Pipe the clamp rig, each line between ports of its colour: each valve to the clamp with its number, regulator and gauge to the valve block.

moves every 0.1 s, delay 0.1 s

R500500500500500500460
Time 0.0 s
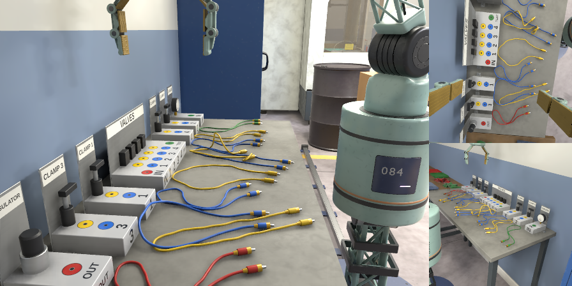C518 R473514445501600500598499482176e570372484

R504504503501502499460
R511510508502505497460
R517517512503509494500
R520521516505513491460
R521524517506515489460
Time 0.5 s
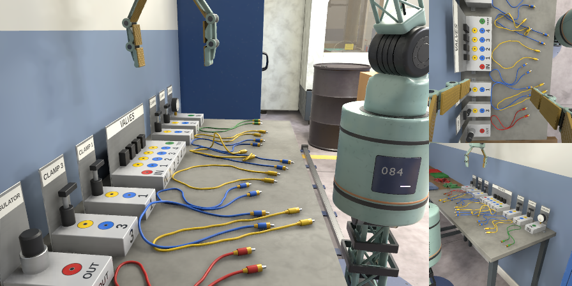C518 R478518448507600503596494473143e569373484

R522525516506515489460
R523525516507516489460
R523525515507516489460
R522525514506515488460
R521523514506515488465
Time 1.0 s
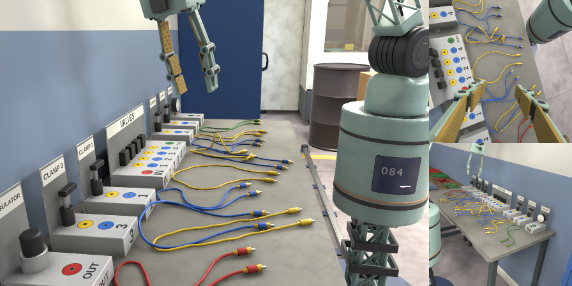C518 R490531457526596508582482445071e559378482

R520521514506515489500
R521521514507515489500
R521520514506516489500
R520521513506516489500
R519521513506516489500
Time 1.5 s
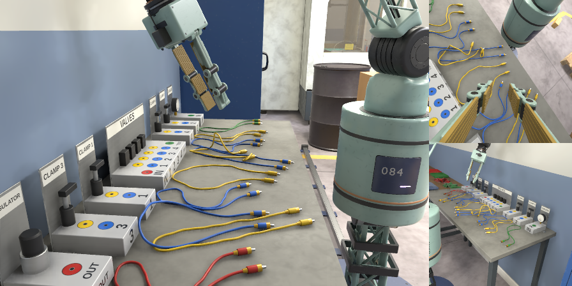C518 R500543464546588508559476423043e547386482

R518522511506515489500
R518522512506515489500
R519522512506515489500
R520522512506516489500
R519522511506516489500
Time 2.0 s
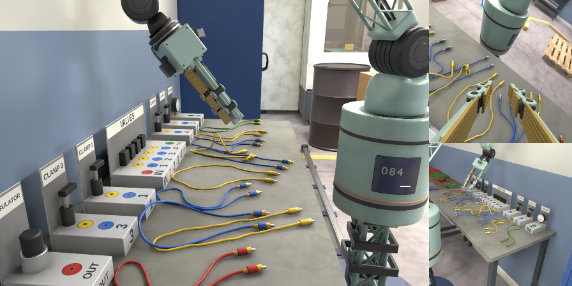C518 R510554470563577501530477408043e533396485

R520522512505515490500
R520522512505515490500
R521523513506516490500
R521525512506516490500
R521525512506515490500
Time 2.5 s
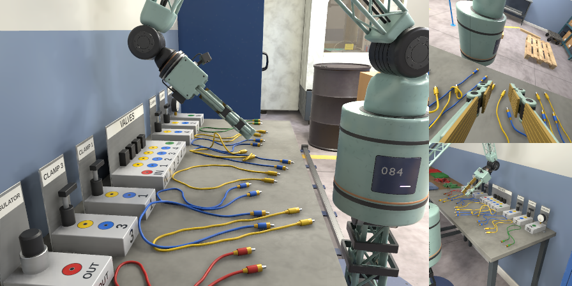C518 R521566476576564489499484401043e520408493

R521525511506515490500
R521524509505515490500
R520523506505514492500
R516521504504511493500
R512517503504509495500
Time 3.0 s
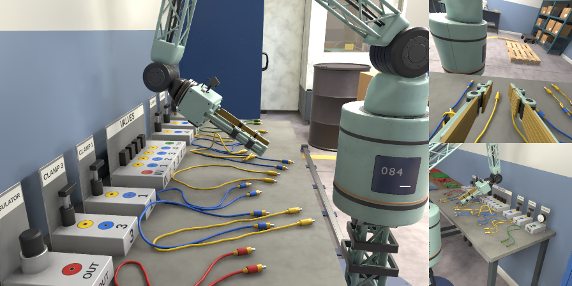C518 R532579481581552473471496404043e507422504

R508513501503506497500
R507509500
R504507499
hold
hold
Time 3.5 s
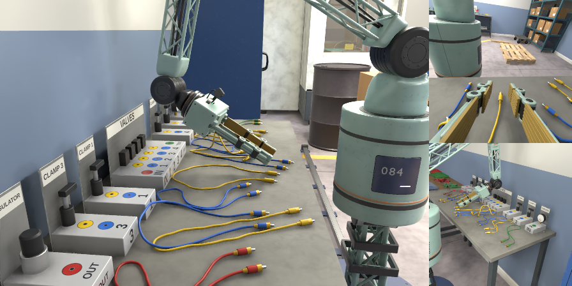C518 R536585481581549469464500407043e502429508

R500501500500500501482
R500509498
R501517496
R501521495500499500500
R501518496
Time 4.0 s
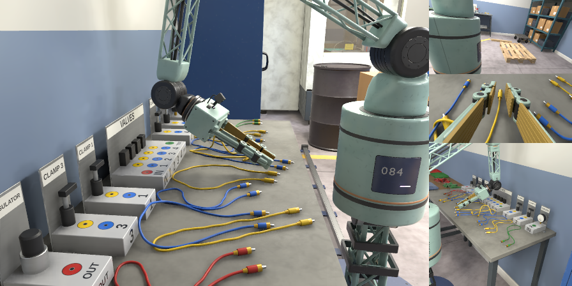C518 R536589480581550469464500407025e501432507

R500513497
R499508499
R500504500
hold
hold
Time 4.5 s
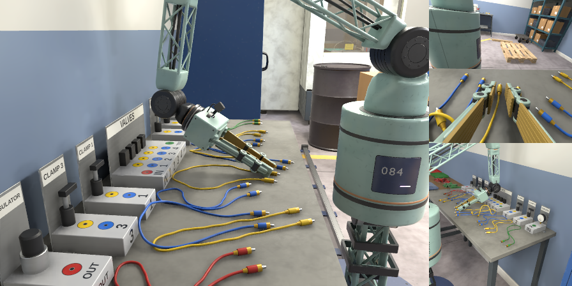C518 R536594479581550470465500406025e498437505

R500501500500500500490
R500501500500500500490
R500501500500500500490
R500500501500500500483
hold
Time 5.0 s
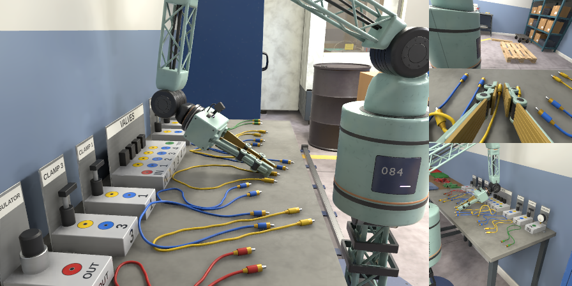C518 R536594479581550470465500406013e498437505

R500500500
hold
hold
hold
R499489500500501503500
R497478501500502507500
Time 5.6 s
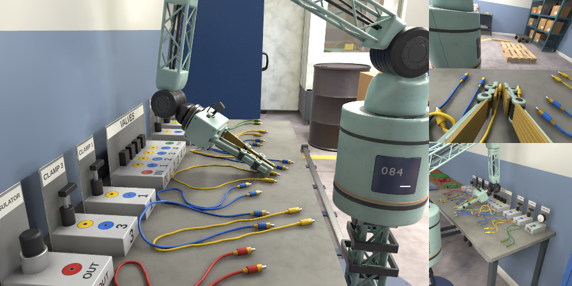C518 R536594479581550470465500406012e498437506

R494471502500502513500
R490470501501503516500
R486470500501503518500
R483472500501502519500
R481474501501502519500
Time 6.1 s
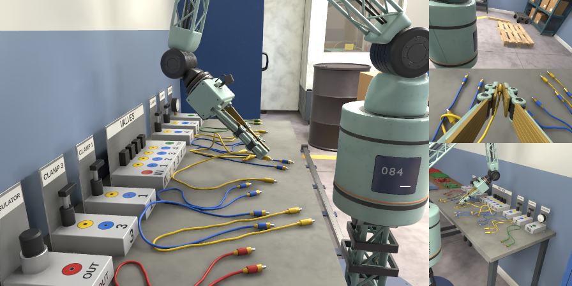C518 R531579480564569467462491408012e515412508

R479477502502502519500
R478479502502502520500
R477481500503501520500
R477482498503501520500
R476484497504501520500
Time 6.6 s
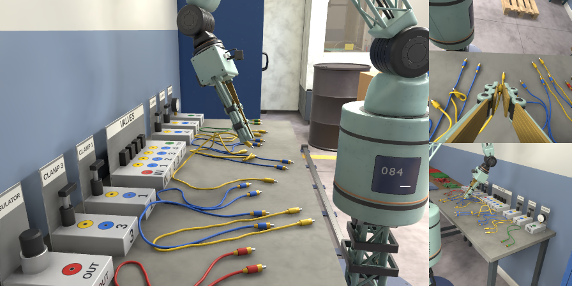C518 R519568480536588468464481409012e539389508

R475486497504500520500
R473487497505500521500
R471489497505500521500
R471490497506500520500
R467493496506499520500
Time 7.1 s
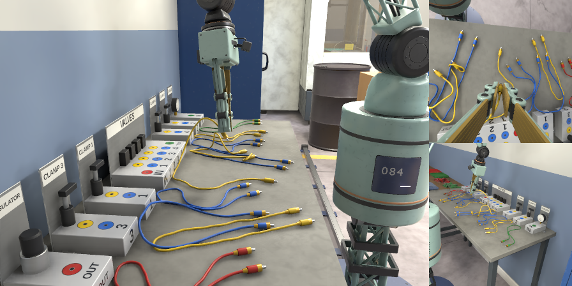C518 R505561479503597475472477407012e558376505

R465497496507498520500
R463501496508498519500
R461504494509499519500
R459509493511499518500
R457515493513498518500
